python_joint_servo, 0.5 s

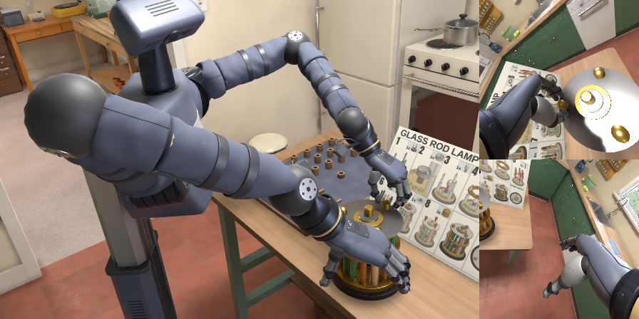R joints 7 136 -21 133 89 -22 48, 413 -372 340, 0 0 -100, 100 0 0, 96, tips 15 -12 123, 21 106 124, 4 106 125, -13 107 122, -28 104 102. L joints 101 26 -117 100 -117 39 -124, 560 16 207, 0 0 -100, -81 59 0, 29, tips 15 -25 124, 24 -69 125, 6 -69 125, -10 -41 66, -21 -38 59. Torso joints 776. Base. Camera 287 -917 892, -8 87 -49, 99 3 -11
right.servo_j([0.118, 2.367, -0.369, 2.313, 1.547, -0.392, 0.831])
right.gripper.move(0.096)
right.move_thumb(0.015, -0.012, 0.123)
right.move_index(0.021, 0.106, 0.124)
right.move_middle(0.004, 0.106, 0.125)
right.move_ring(-0.013, 0.107, 0.122)
right.move_little(-0.028, 0.104, 0.102)
left.servo_j([1.762, 0.448, -2.050, 1.747, -2.034, 0.682, -2.167])
left.gripper.move(0.029)
left.move_thumb(0.015, -0.025, 0.124)
left.move_index(0.024, -0.069, 0.125)
left.move_middle(0.006, -0.069, 0.125)
left.move_ring(-0.010, -0.041, 0.066)
left.move_little(-0.021, -0.038, 0.059)
torso.move(0.776)
base.move(0.000, 0.000, 0.000)

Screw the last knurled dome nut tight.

right.servo_j([0.109, 2.363, -0.372, 2.315, 1.517, -0.386, 0.856])
left.servo_j([1.731, 0.381, -2.009, 1.778, -2.200, 0.978, -1.693])
left.move_ring(-0.010, -0.041, 0.065)
left.move_little(-0.021, -0.039, 0.059)
torso.move(0.779)
